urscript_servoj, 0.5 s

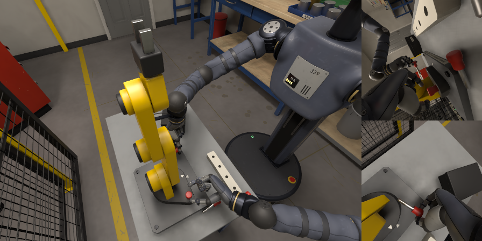R joints 60 16 -49 78 51 -107 127, 605 -65 97, -1 62 -78, 14 -77 -62, 8, tips 16 32 124, 16 63 125, 7 45 63, -10 43 56, -22 42 51. L joints 44 46 -56 92 116 -24 -141, 635 117 98, 90 -33 -29, 35 93 4, 23, tips 16 -21 124, 16 -73 125, 6 -44 67, -10 -43 58, -22 -41 52. Torso joints 580. Camera 733 285 726, -25 -59 -77, -90 44 -4
servoj([1.0537, 0.2771, -0.8532, 1.3590, 0.8925, -1.8613, 2.2123]) # right
rq_move(235) # right
set_thumb([0.016, 0.032, 0.124]) # right
set_index([0.016, 0.063, 0.125]) # right
set_middle([0.007, 0.045, 0.063]) # right
set_ring([-0.010, 0.043, 0.056]) # right
set_little([-0.022, 0.042, 0.051]) # right
servoj([0.7604, 0.8036, -0.9845, 1.6141, 2.0292, -0.4262, -2.4679]) # left
rq_move(194) # left
set_thumb([0.016, -0.021, 0.124]) # left
set_index([0.016, -0.073, 0.125]) # left
set_middle([0.006, -0.044, 0.067]) # left
set_ring([-0.010, -0.043, 0.058]) # left
set_little([-0.022, -0.041, 0.052]) # left
set_torso([0.580])

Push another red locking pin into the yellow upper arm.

servoj([0.8421, 0.2640, -0.6806, 1.5954, 1.0920, -1.6265, 2.4696]) # right
rq_move(255) # right
set_thumb([0.018, 0.053, 0.117]) # right
set_index([0.018, 0.042, 0.117]) # right
set_ring([-0.011, 0.043, 0.056]) # right
servoj([1.0623, 0.8675, -1.0801, 1.6454, 1.9505, -0.9298, -2.4654]) # left
rq_move(186) # left
set_thumb([0.016, -0.018, 0.124]) # left
set_index([0.015, -0.075, 0.125]) # left
set_middle([0.006, -0.044, 0.074]) # left
set_ring([-0.010, -0.041, 0.065]) # left
set_little([-0.021, -0.039, 0.059]) # left
